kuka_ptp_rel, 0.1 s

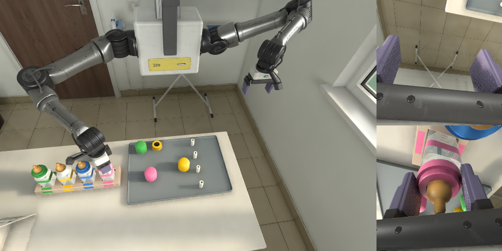R joints 83 58 -100 103 83 -75 109, 502 -325 133, 0 1 -100, -89 -46 0, 54. L joints -16 116 26 130 114 -80 48, 356 347 370, 0 0 -100, 0 -100 0, 94. Torso joints 346. Base. Camera 1008 -81 940, -64 14 -76, 15 99 5

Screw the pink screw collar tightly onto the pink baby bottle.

R: PTP_REL {A1 -0.73, A2 0.20, A3 0.96, A4 0.23, A5 -0.38, A6 -0.07, A7 11.36}
R: GRIP(47.9)
